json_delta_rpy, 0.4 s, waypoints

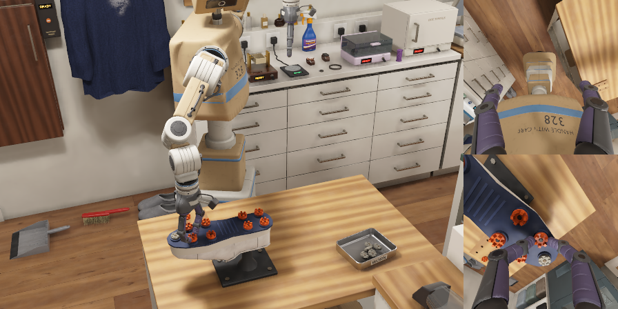R 57 -779 990, 0 0 -100, -35 -94 0, 18, tips 0 -17 145, 0 17 146. L 283 -27 1268, 0 0 -100, 0 -100 0, 126, tips 0 75 146, 0 -74 147. Base. Camera 361 -1873 1880, -14 86 -50, 99 14 -4

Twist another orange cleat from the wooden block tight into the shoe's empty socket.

{"right": {"position": {"x": 0.6, "y": -0.3, "z": -1.8}, "rotation": {"roll": -0.2, "pitch": 0.0, "yaw": -13.5}, "grip": 0.03, "thumb": {"thumb_x": 0.0, "thumb_y": 18.1, "thumb_z": -8.1}, "index": {"index_x": 0.0, "index_y": -26.2, "index_z": -12.2}}, "left": {"position": {"x": 0.0, "y": 0.1, "z": 0.1}}}
